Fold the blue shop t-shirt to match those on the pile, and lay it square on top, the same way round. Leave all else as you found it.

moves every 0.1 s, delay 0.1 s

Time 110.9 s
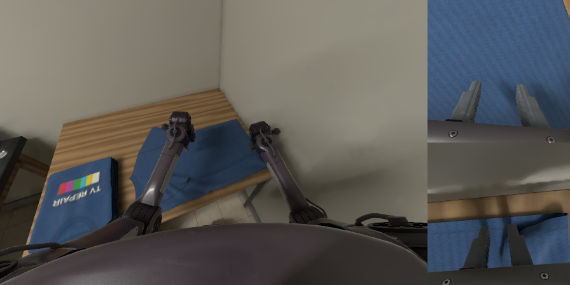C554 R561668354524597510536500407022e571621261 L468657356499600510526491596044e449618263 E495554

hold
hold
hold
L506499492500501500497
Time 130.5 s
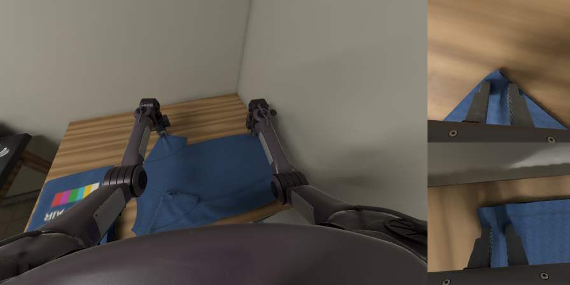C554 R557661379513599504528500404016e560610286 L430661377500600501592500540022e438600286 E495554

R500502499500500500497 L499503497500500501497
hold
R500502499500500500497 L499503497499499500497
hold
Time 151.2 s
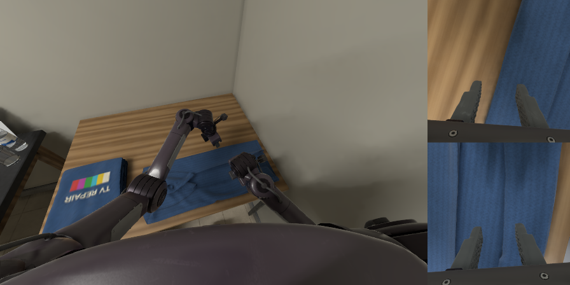C554 R529655317509596527548520415041e586620238 L504656362521596518549506413043e452606280 E495554

hold
hold
hold
R499499498500500500497
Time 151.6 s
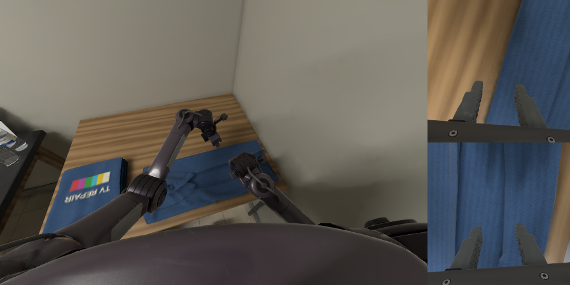C554 R529655317509596527548520415044e586620238 L504656362521596518549506413040e452606280 E495554

hold
R499499499500500500497 L500499499500500500503
R499499499500500500497
hold
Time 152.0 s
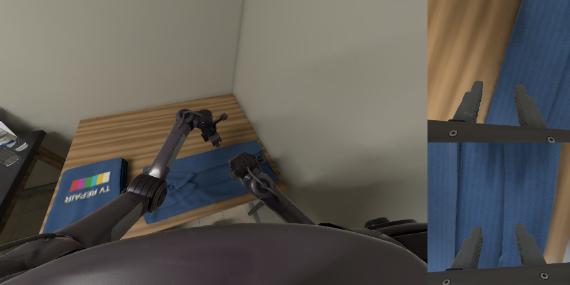C554 R529655317508596527548520414038e586620238 L504656362521596518549506413040e452606281 E495554

hold
L499499499500500500497 B502498495
B506492481
R501500500 B512484464
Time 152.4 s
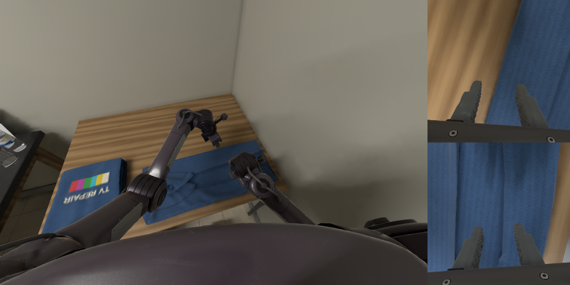C554 R529655317509596527548520414038e586620238 L504655362521596518549506413043e453606281 E495554

B517478450
L504500501500500500506 B519475444
B518477447
B514482459
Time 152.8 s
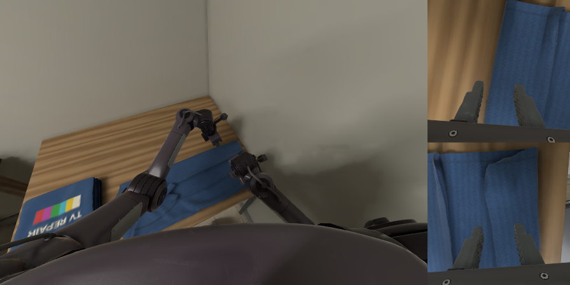C554 R529656316508596527548520414038e583620237 L504656362522596518549505413038e450606278 E495554

B507490477
hold
hold
L497499498
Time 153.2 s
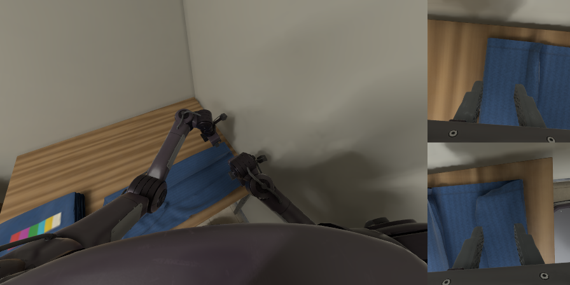C554 R528655316508596527548520415038e585620238 L503655361521596518549506413039e451606280 E495554

hold
R502501501500500500500
Re497501498
hold
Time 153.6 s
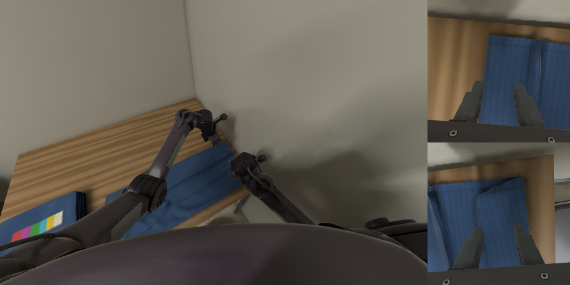C554 R529655316509596527548520415038e586620237 L504656362522596518549505413039e452606280 E495554

hold
hold
L499499499
hold
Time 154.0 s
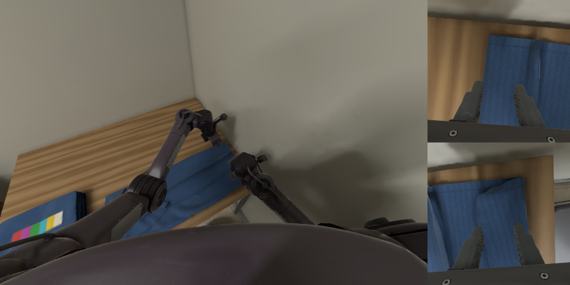C554 R529655317508596527548520415038e585620237 L504656362522596518549505413039e452606281 E495554

hold
hold
hold
R503502501499500499500 L503502501
R506506503498500499500 L508505504500500499500
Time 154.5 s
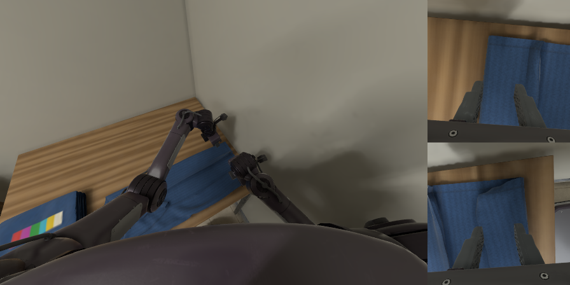C554 R529655316508596527548520415038e585620237 L504656362522596518549505413039e452606280 E495554

R508508505497500498500 L510508506500500498500
R509509505496500498500 L511509506500500498500
R511511506496500498500 L512510506499500498500
R511513505496500497500 L512512506499501497500
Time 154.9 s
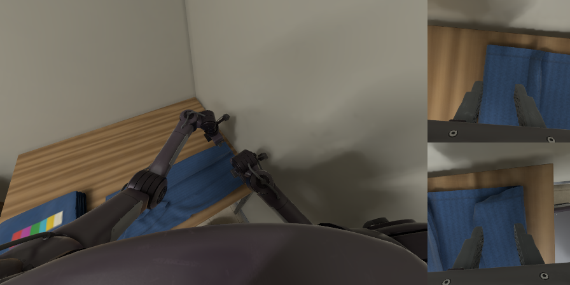C554 R532659319511597523548515414038e582621236 L508659365523596518549504413039e453604283 E495554

R510514505496500497500 L512513506
R509514504495501497500 L510514505500500498500
R508514503496500497500 L509513504500500498500
R506514503497500498500 L507513503500500498500
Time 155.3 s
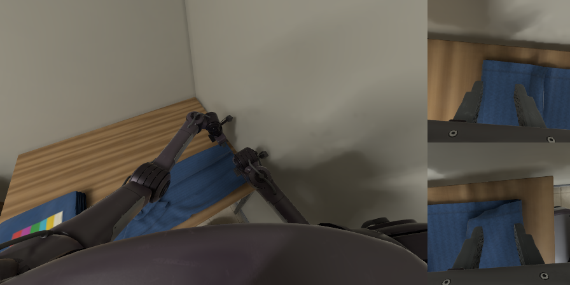C554 R537665321515598516548507413038e578622237 L513666368527595516549501413039e456600286 E495554

R505514503497500498500 L506512502
R504513502 L504512501
R503511501499500499500 L503510500
R502509500 L502508499
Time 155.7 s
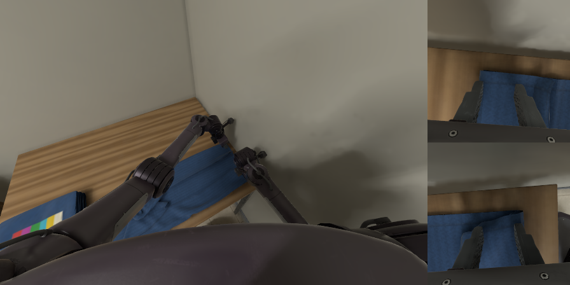C554 R540672323518598511549501413038e577623239 L517672369528595516549500413039e459596288 E495554

R500505500499500500500 L501503499
L500500499500500500497
L499499498500500500496
L499499498500500500509
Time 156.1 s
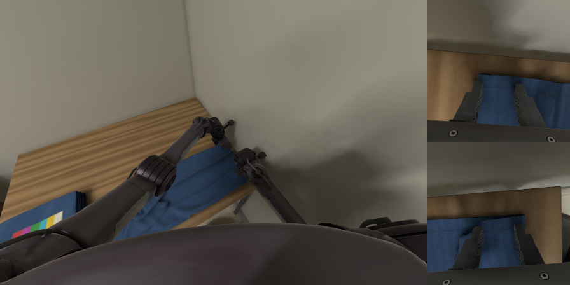C554 R540675323518598510549500413038e576623239 L517674370528595516549500413039e461594289 E495554

hold
hold
hold
hold
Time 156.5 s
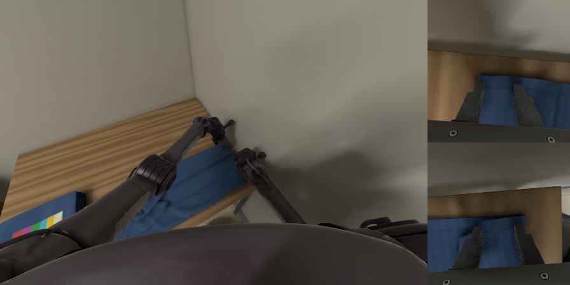C554 R540674323518598510549500413038e576623239 L517674370528595516548500413036e461594289 E495554

hold
hold
hold
L497498497
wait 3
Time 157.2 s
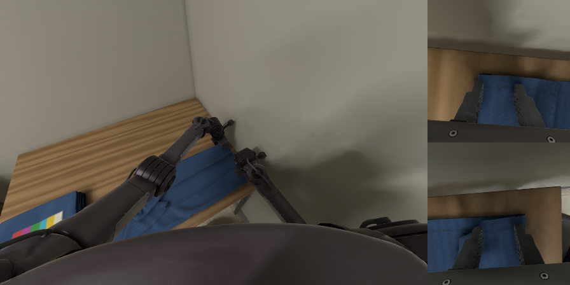C554 R540674323518598510549500413038e576623239 L517674369528595516549500413038e460595289 E495554

R500500499 L499499498
R500502499 L499502498
R500503499 L500504499
L500503499
hold
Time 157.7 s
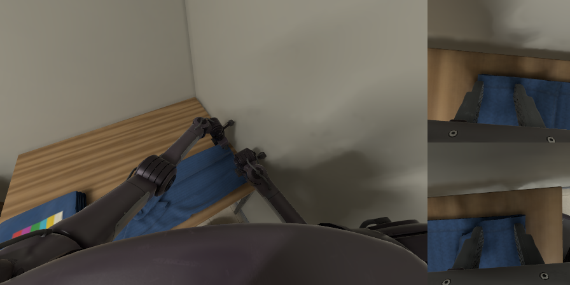C554 R541675323518598510549500413038e576623239 L517675370528595516548500413038e461594289 E495554

hold
R500502499
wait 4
R500502499
hold
hold
R500502499500500499495 L499502498500500500495
hold
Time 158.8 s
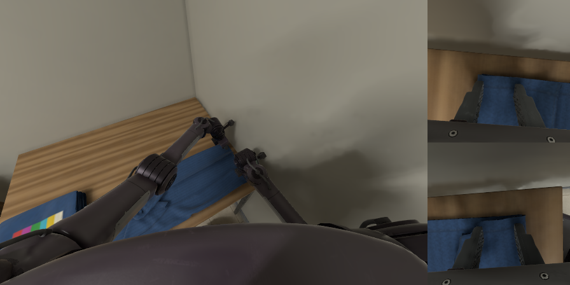C554 R541675324518598510549500413038e576623240 L517675370528595516548500413038e461594290 E495554

R500501499
L499502498500500500495
R500502499 L498502497500500500495
L498502497500500500495
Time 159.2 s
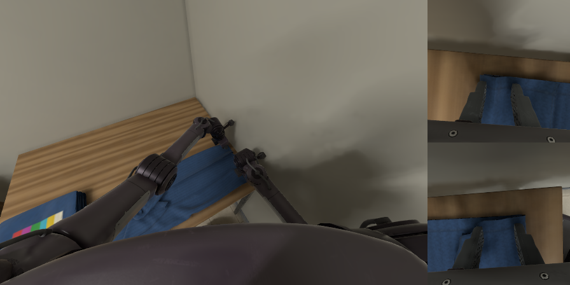C554 R540675324518598510549500413038e576623240 L517675370528595516548500413031e461594290 E495554

R500501499500500500505 L498502498500500500495
R500501498500500500505 L498502498500500500495
R500502498500500500505 L498502498500500500495
R500502499500500500505 L499503497500500500495
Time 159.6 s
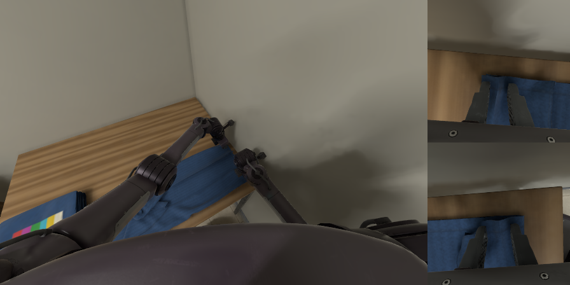C554 R540675324518598511549500413029e576623240 L517675370529594516548500413021e461594290 E495554

R500501499499500500505 L499502497500500500495
R500501499499500500505 L498502497500500500495
R500502499500500499505 L498502498500500501496
R500502499500500499505 L498503497499500501497
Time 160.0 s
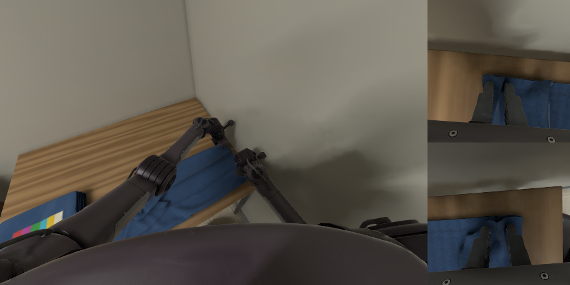C554 R540675324518598510549500413019e576623239 L517675370529594516548500413012e461595289 E495554

R500501499500500500505 L499503497499500500497
R500501499500500500505 L499502497
R500501499500500500505 L498502497500500500497
R500501499500500500505
